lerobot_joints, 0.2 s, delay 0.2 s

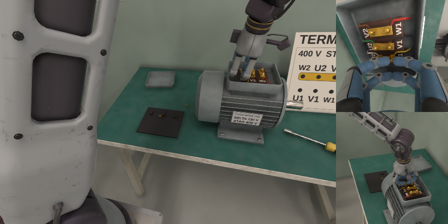R joints 35 22 98 15 55 142, 807 -281 227, 20 12 -97, -98 10 -19, 5, tips 19 -11 130, 18 10 130, -18 6 129, -18 -6 130. Torso joints 305. Base. Camera 275 -215 535, 70 23 -68, 25 -96 -7
{"j1.pos": 34.9, "j2.pos": 22.1, "j3.pos": 97.7, "j4.pos": 14.7, "j5.pos": 55.4, "j6.pos": 142.5, "grip.pos": 4, "thumb_x.pos": 18.8, "thumb_y.pos": -10.8, "thumb_z.pos": 130.4, "index_x.pos": 18.4, "index_y.pos": 10.0, "index_z.pos": 129.8, "middle_x.pos": -18.4, "middle_y.pos": 6.0, "middle_z.pos": 129.4, "ring_x.pos": -18.4, "ring_y.pos": -6.2, "ring_z.pos": 129.7, "t1.pos": 305.2, "forward.pos": 0.0, "left.pos": 0.0, "turn_left.pos": 0.0}

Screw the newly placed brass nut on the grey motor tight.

{"j1.pos": 33.8, "j2.pos": 21.4, "j3.pos": 99.2, "j4.pos": 13.3, "j5.pos": 51.2, "j6.pos": 159.2, "grip.pos": 0, "thumb_x.pos": 18.7, "thumb_y.pos": -7.4, "thumb_z.pos": 128.8, "index_x.pos": 18.4, "index_y.pos": 2.6, "index_z.pos": 127.0, "middle_x.pos": -18.4, "middle_y.pos": 3.1, "middle_z.pos": 127.9, "ring_x.pos": -18.4, "ring_y.pos": -3.0, "ring_z.pos": 127.8, "t1.pos": 305.1, "forward.pos": 0.1, "left.pos": 0.0, "turn_left.pos": 0.0}
